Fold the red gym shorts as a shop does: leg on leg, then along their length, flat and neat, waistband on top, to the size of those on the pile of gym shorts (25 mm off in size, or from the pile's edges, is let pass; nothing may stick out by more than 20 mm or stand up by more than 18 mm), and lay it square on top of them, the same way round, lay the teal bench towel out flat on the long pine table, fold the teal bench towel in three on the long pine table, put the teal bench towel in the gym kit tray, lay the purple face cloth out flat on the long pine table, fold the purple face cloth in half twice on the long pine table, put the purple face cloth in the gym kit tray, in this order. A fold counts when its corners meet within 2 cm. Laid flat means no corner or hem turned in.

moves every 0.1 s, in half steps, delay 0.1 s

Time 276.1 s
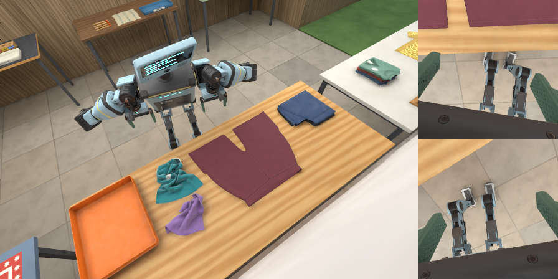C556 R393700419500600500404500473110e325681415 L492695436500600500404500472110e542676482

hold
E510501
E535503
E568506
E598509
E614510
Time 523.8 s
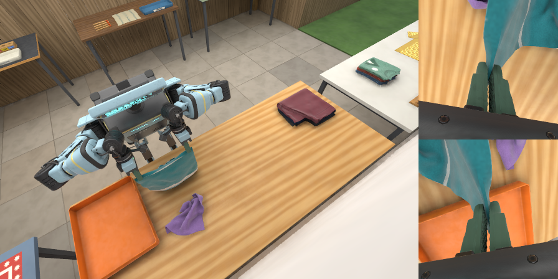C556 R407697336518594471549466420005e326670331 L459697368518594471451534580004e501667438

hold
hold
hold
hold
hold
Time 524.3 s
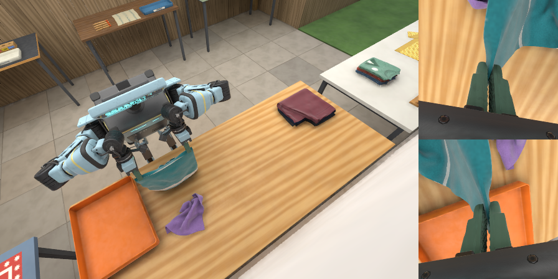C556 R407697336518594471549466420005e326670331 L459697368518594471451534580004e501667438

hold
R500498500
R499490502e507504497 L501494498498500499500e501506494
R499478502e510504495 L503482499e503508488
R500466500498500499500e512494496 L500468500498500499500e501498487
R500456500e513484498 L500456500e498486487
R499446502e513476501 L499446502e495476490
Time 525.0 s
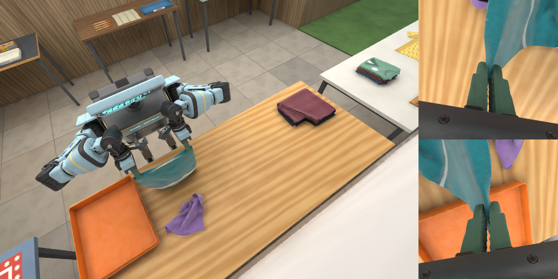C556 R406691336518594470549465420005e329669331 L460691368518594470451535580004e501667435

R500446500e512472503 L499444502498500499500e494472491
R500448500e509466505 L499448502e493468496
R500452500498502499500e503464507 L500452500e494466499
R499458502e501466506 L500458500e493468500
R499462502e501468506 L499462502498500499500e494468501
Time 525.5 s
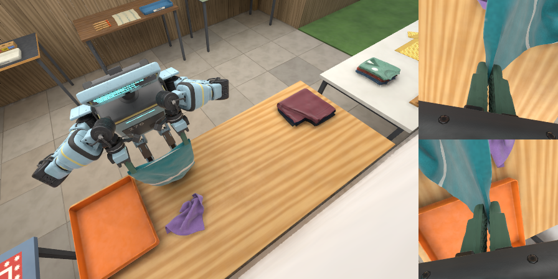C556 R406677336518593469549464420005e331660332 L459677369519593470451536580004e499658434

R499456502e502464508 L499456502e492464502
R501450503498500499500e500458512 L500452500e490458505
R499458502e498462511 L500458500498500499500e490464505
R500468500e496472510 L499468502e492472505
R500466500e497470512 L499466502e490470505
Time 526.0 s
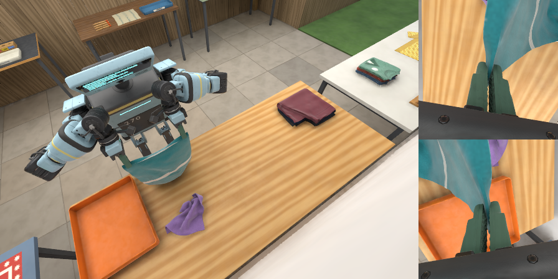C556 R406666337519593469548464420005e331651334 L459666369519593469451536579004e497649435

R500460500e495462516 L500460500e487462510
R500458500e496462518 L500458500e484462511
R500464500e497468520 L500464500e482468510
R501470498e498472522 L501470498e481472512
R502480497502498501500e496478526 L502480497502500501500e480478513
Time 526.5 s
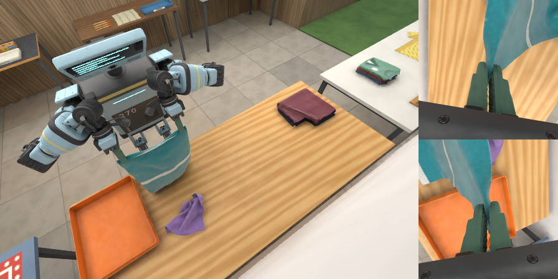C556 R406655337519593469548464420005e330641340 L459655369519593469451537579004e492640438

R503494495e499492521 L503494495e480492509
R503508495502500501500e504508509 L503508495502500501500e490508501
hold
L501500498
R499488502498500499500
